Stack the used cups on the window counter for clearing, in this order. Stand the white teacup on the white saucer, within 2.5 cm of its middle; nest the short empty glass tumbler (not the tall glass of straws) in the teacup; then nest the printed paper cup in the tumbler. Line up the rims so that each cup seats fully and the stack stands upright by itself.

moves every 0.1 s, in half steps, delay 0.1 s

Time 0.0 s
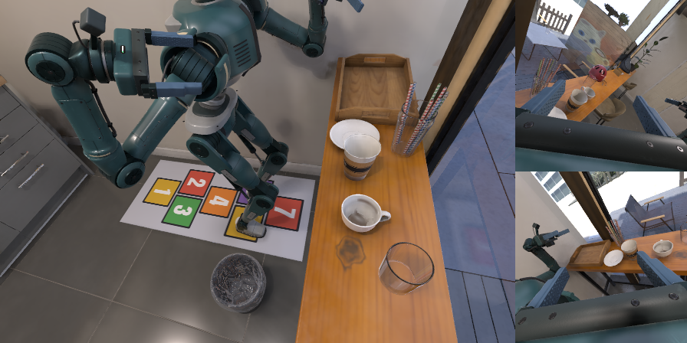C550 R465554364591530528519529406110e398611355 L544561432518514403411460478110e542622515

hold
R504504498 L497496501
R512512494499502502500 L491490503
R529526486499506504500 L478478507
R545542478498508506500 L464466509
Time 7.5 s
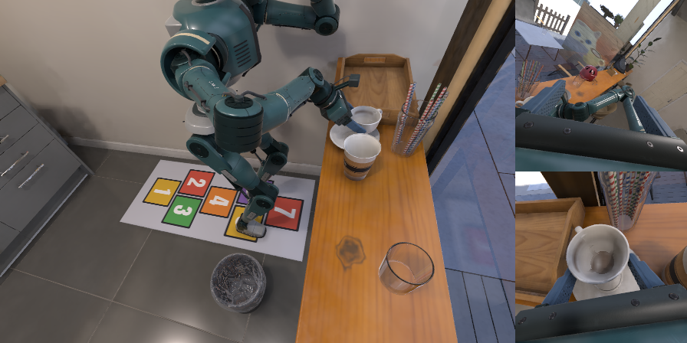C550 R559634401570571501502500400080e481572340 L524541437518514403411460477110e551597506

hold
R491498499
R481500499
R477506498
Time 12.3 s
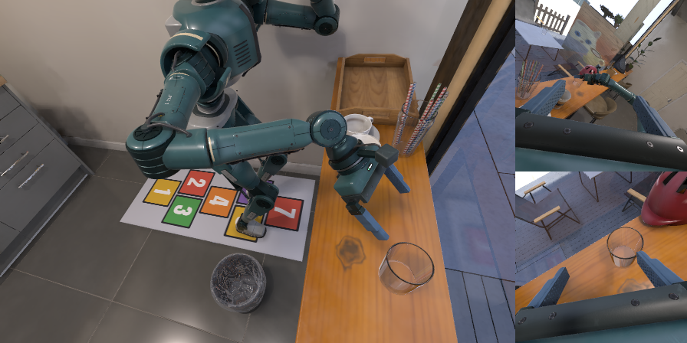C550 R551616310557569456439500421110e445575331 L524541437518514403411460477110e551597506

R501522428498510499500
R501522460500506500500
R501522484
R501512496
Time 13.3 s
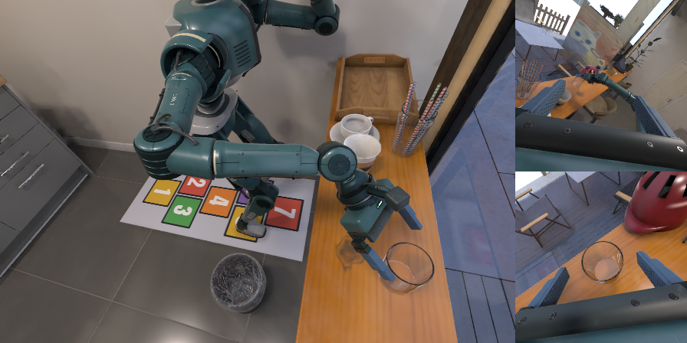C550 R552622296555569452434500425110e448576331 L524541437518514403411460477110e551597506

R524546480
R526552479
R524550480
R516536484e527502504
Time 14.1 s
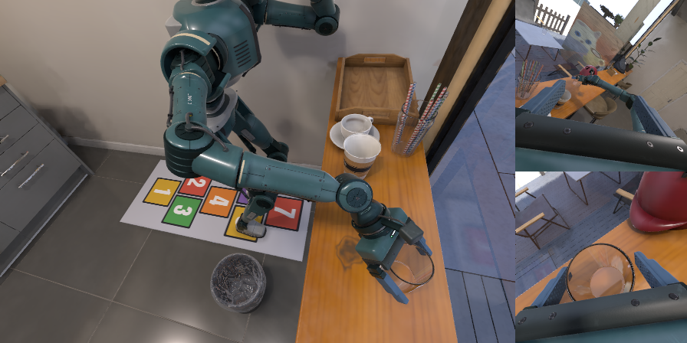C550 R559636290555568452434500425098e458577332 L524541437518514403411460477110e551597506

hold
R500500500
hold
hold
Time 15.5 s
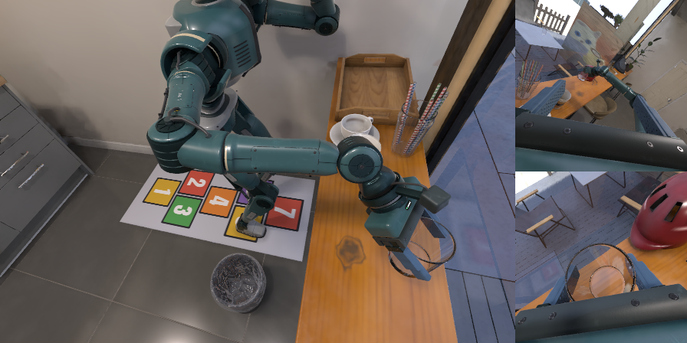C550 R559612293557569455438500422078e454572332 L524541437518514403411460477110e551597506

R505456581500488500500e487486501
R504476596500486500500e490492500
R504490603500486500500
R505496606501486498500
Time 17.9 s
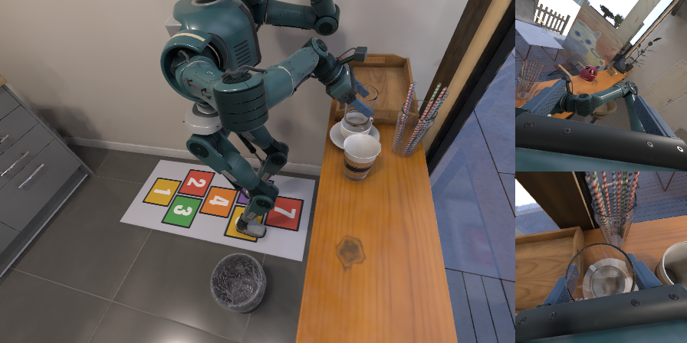C550 R562616400572569489485500401077e484563343 L524541437518514403411460477110e551597506

hold
R499508497
R498522496
R498534496
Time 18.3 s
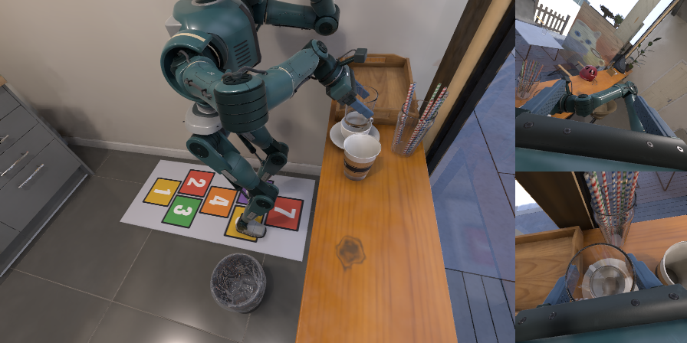C550 R563618399572569489484500401077e485564343 L524541437518514403411460477110e551597506

R498542499e507518500
R500538500e509512504
R499532502
R498524499
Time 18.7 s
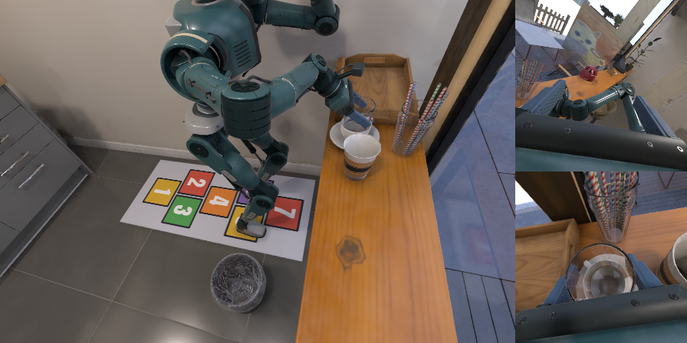C550 R562626399572569489484500401077e486568343 L524541437518514403411460477110e551597506

R498516499
hold
hold
hold
R500500500500500500500
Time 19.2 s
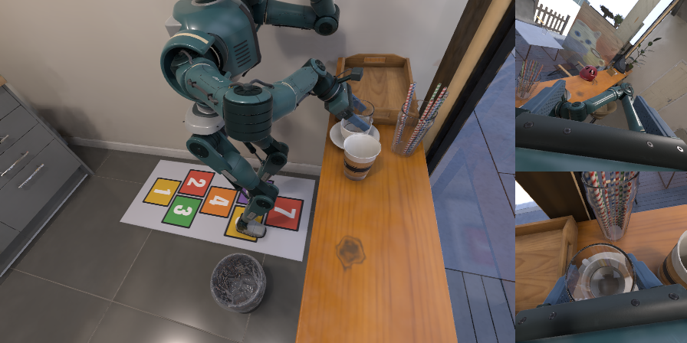C550 R562628399572568489485500401078e486569343 L524541437518514403411460477110e551597506

hold
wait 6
R500500500500500500514
R500500500500500500510
hold
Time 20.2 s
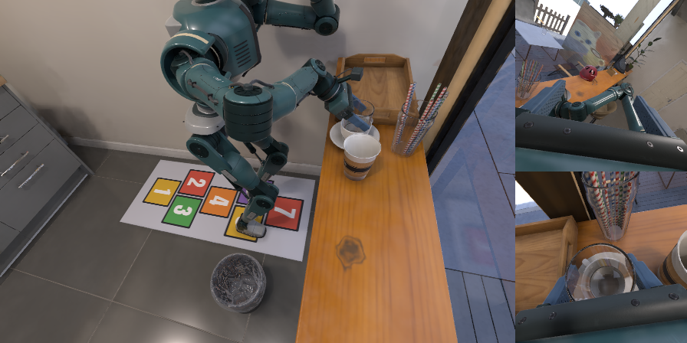C550 R562628399572568489485500401082e486570343 L524541437518514403411460477110e551597506

hold
R500498500500500500509
R497494501
R494484501
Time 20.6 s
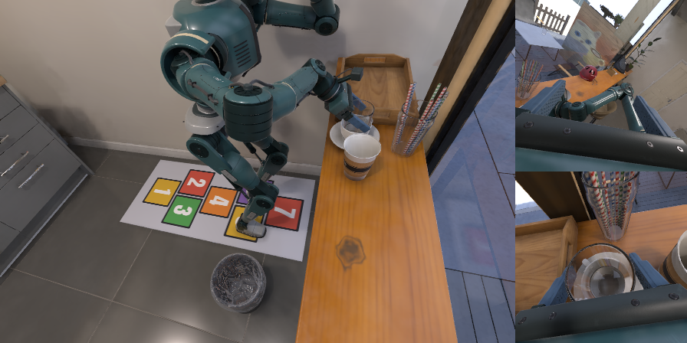C550 R562628399572568489485500401091e486569343 L524541437518514403411460477110e551597506

R492462502
R490444498500502500513
R483442483499504502500
R475450466501506503500e455474484
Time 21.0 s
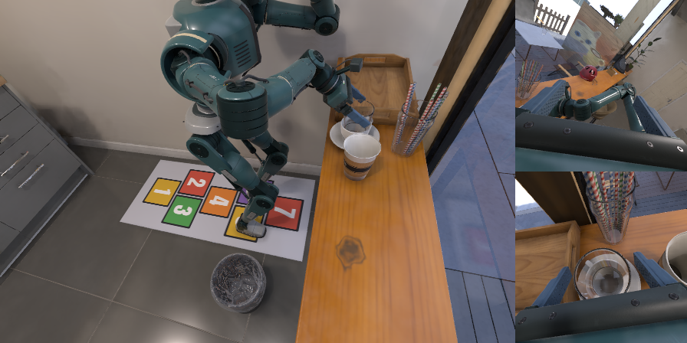C550 R561621399572568488484500401105e484566342 L524541437518514403411460477110e551597506

R467464438501512503500e436488473
R461480419501518503500e425506467
R457492407502520504500e417516469
R459502408501520506500e421520474
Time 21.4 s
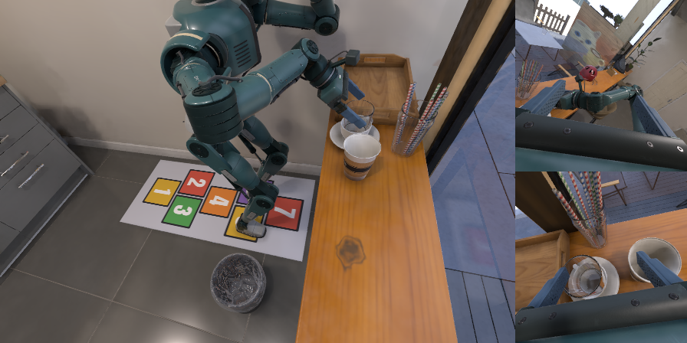C550 R554612387570570482475500403110e471564337 L524541437518514403411460477110e551597506

R466512423501516506500e437526483
R475520441501512503500e450524487
R485522465499508502500
R493518485
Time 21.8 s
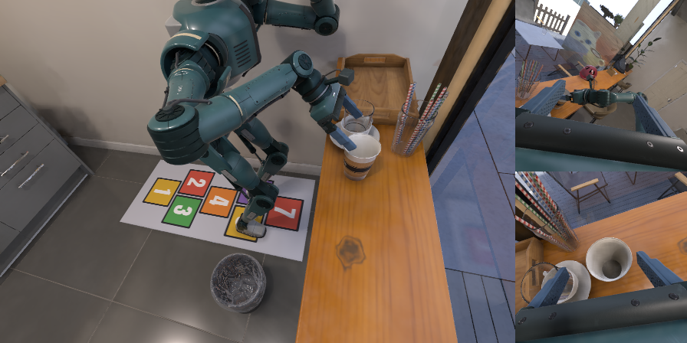C550 R546615370565572475464500407110e456569332 L524541437518514403411460477110e551597506

R499510497
R500504500
hold
hold
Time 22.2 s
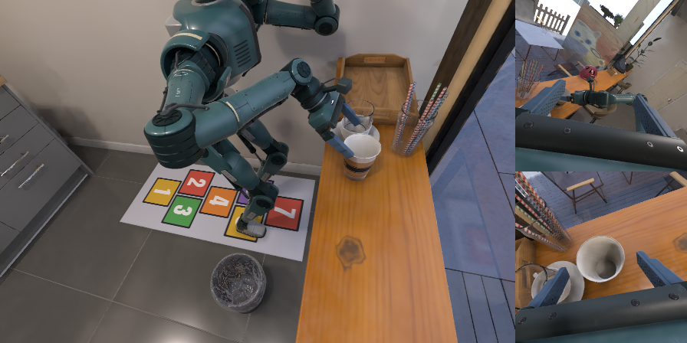C550 R545617368564572474463500407110e455570332 L524541437518514403411460477110e551597506

R506506499
R514514497
R525530493
R532542488
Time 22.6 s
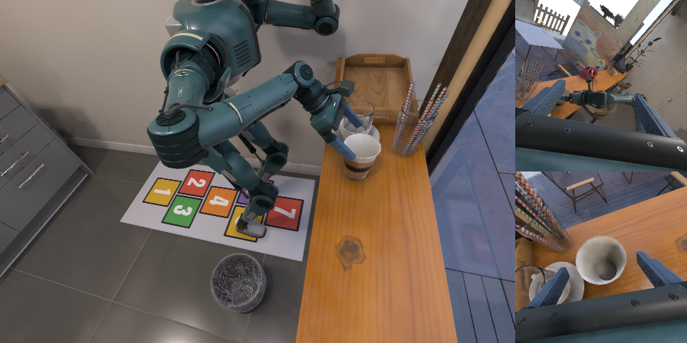C550 R547619367564572474463500407110e456570332 L524541437518514403411460477110e551597506

R532550488
R527548489
R520536492e519504504
R512522496500500500471
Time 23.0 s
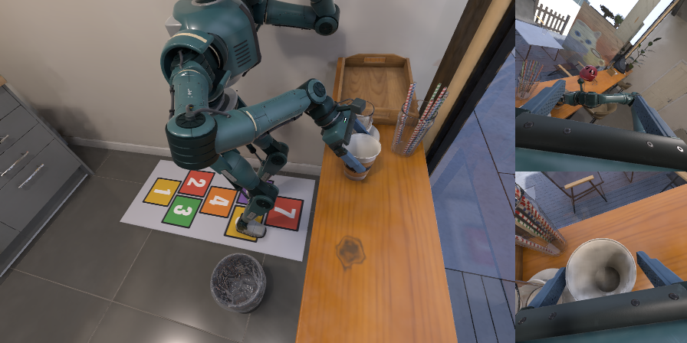C550 R554630365564572474463500407110e462573333 L524541437518514403411460477110e551597506

R507510497
hold
hold
R500500500
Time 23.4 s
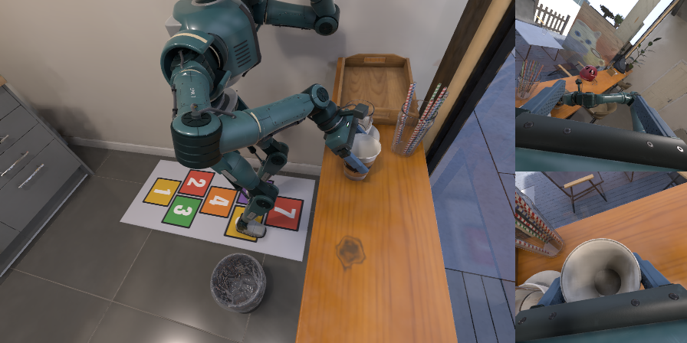C550 R555632364564572474463499407088e464573333 L524541437518514403411460477110e551597506

hold
hold
hold
hold
R500490500
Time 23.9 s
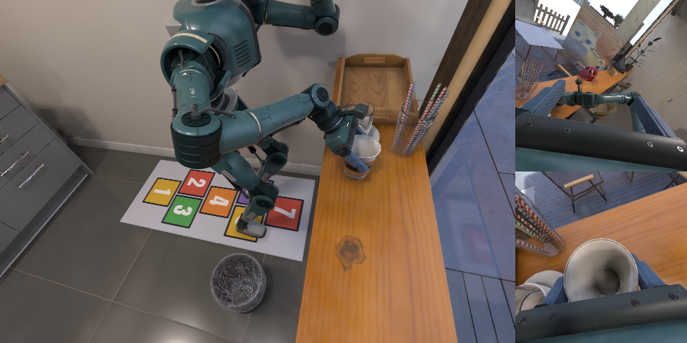C550 R555632364564572474463499407082e464573333 L524541437518514403411460477110e551597506

R500476500
R500452500
R500430500500496500500
R501410503500490500500e477474498
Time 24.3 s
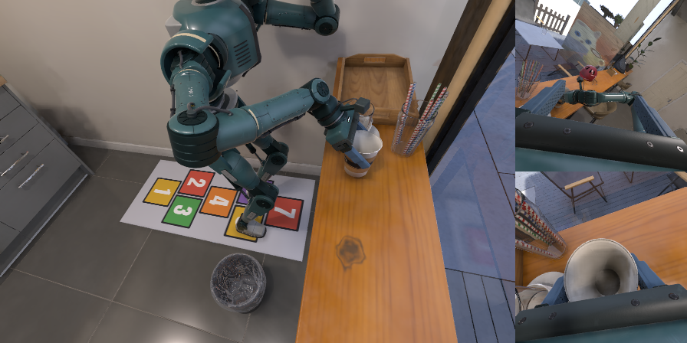C550 R555626364564572474463500407081e462571333 L524541437518514403411460477110e551597506

R501400506500486500500e476468500
R503404517500482500500e485468504
R507410532500482500500
R512432552500482500500
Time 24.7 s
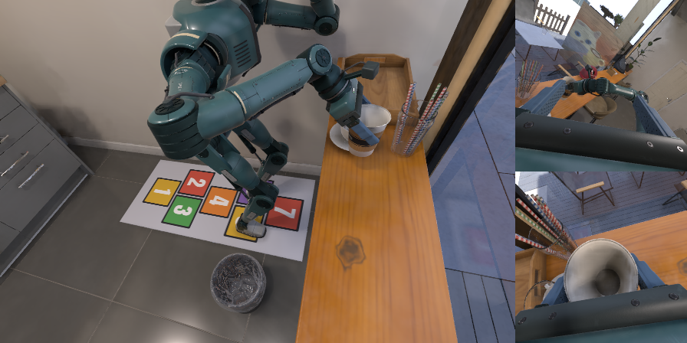C550 R556606366566572481473500404081e458565333 L524541437518514403411460477110e551597506

R514456571500482500500
R519478589500482500500
R520496597500484500500
R519506591500488500500e561474528
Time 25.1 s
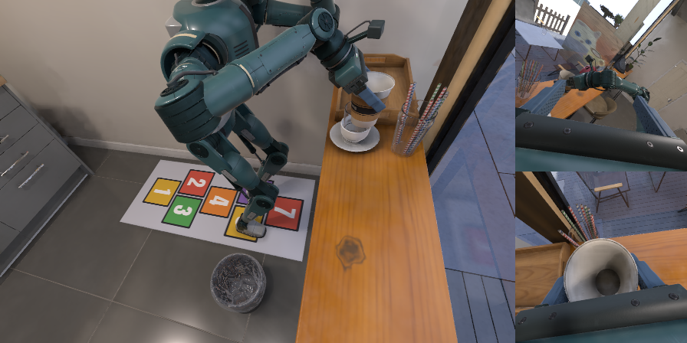C550 R559595381568572490486500401081e465559337 L524541437518514403411460477110e551597506

R516510579501490498500e551476528
R511508554
R506504531
R503502514
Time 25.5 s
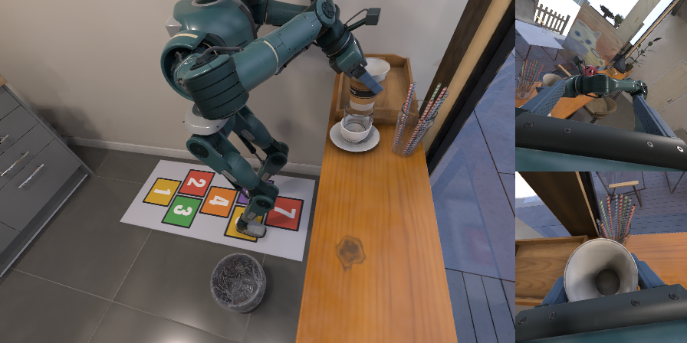C550 R562596398569572495493500400081e477554343 L524541437518514403411460477110e551597506

hold
hold
hold
hold
R497510501
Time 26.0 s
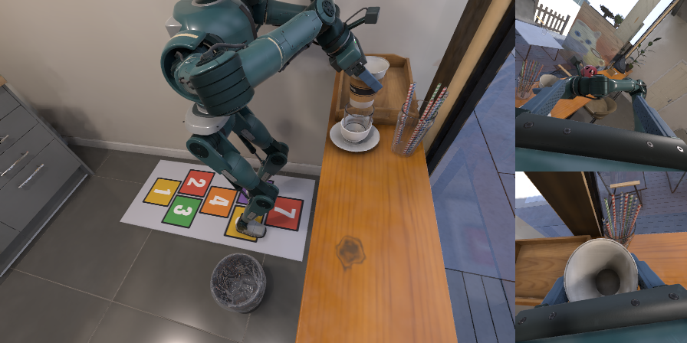C550 R562597400569572495493500400081e478554343 L524541437518514403411460477110e551597506

R496520499
R498532499
R500540500
R500546500
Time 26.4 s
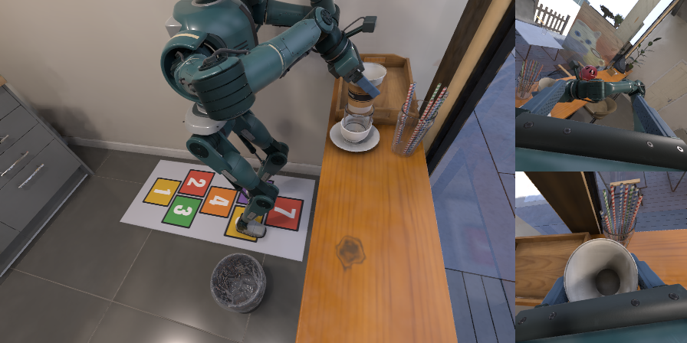C550 R562602400569572495493500400081e479556343 L524541437518514403411460477110e551597506

R500544500
R500538500e507510500
R500530500
R500522500
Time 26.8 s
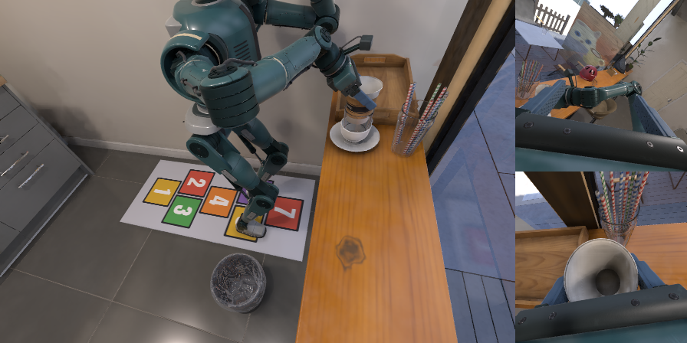C550 R562611400569572495493500400081e480559342 L524541437518514403411460477110e551597506

R500516500
R500508500
hold
hold
R500502500501500503516
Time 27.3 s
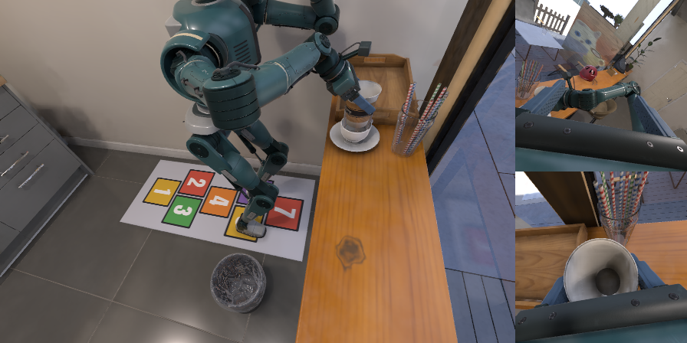C550 R562614400570572495493500400081e481561342 L524541437518514403411460477110e551597506

hold
hold
hold
R500494500498500499508
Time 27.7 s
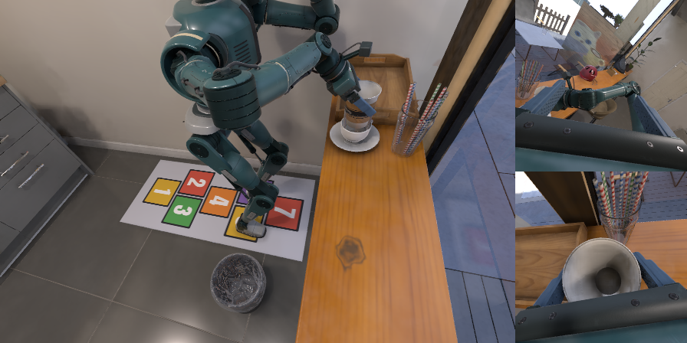C550 R562614400569573495493500400097e481561342 L524541437518514403411460477110e551597506

R497486501
R492472502
R490458500
R482452502500500500505
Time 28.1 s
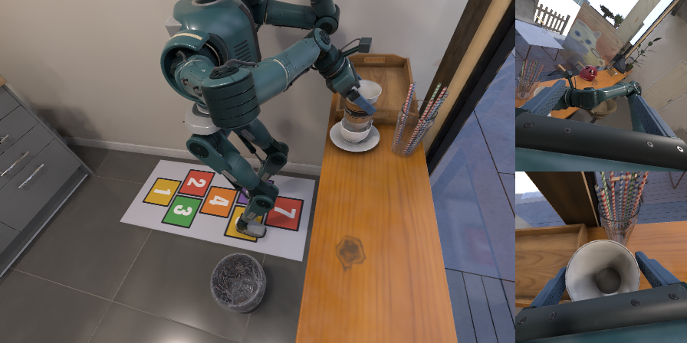C550 R561611400569572495493499400105e480560342 L524541437518514403411460477110e551597506

R472454502
R457456502e466476493
R441456505
R433458505
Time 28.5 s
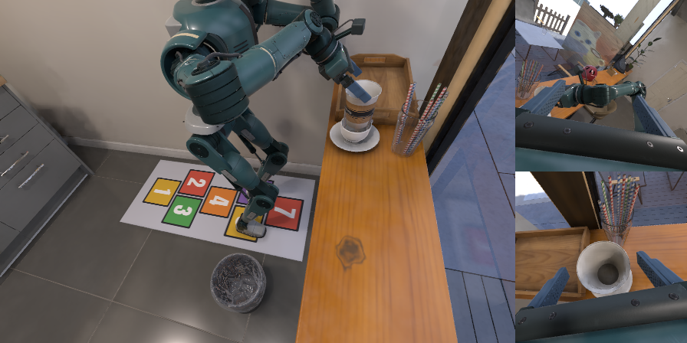C550 R555600400569572495493500400110e475555341 L524541437518514403411460477110e551597506

R436464504
R452476503
R471486504
R484492501
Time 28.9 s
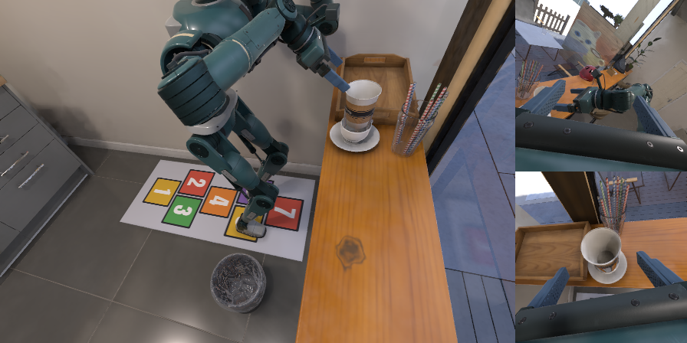C550 R541592401569572495493500400110e466553339 L524541437518514403411460478110e551597506

hold
hold
hold
hold
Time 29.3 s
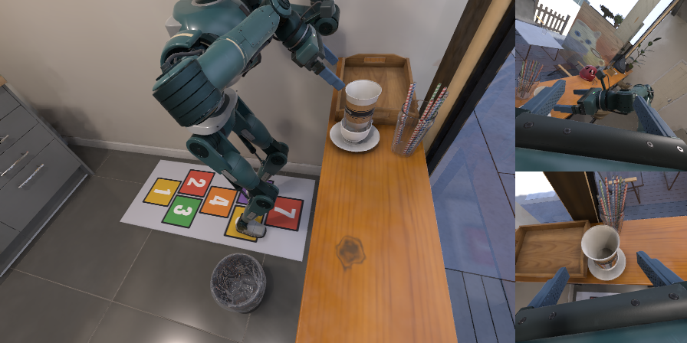C550 R539591401569572495493500400110e465553339 L524541437518514403411460477110e551597506

hold
hold
hold
hold
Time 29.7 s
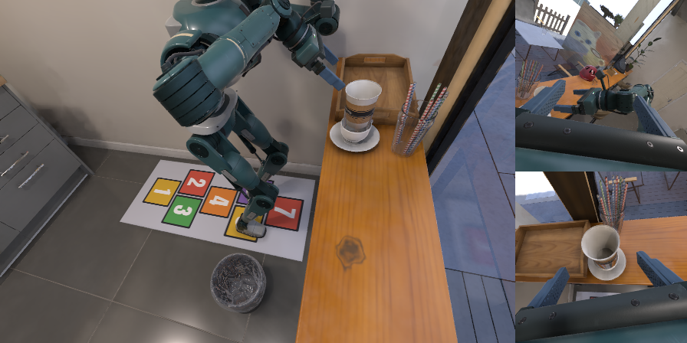C550 R540591401569572495493500400110e465553339 L524541437518514403411460477110e551597506

hold
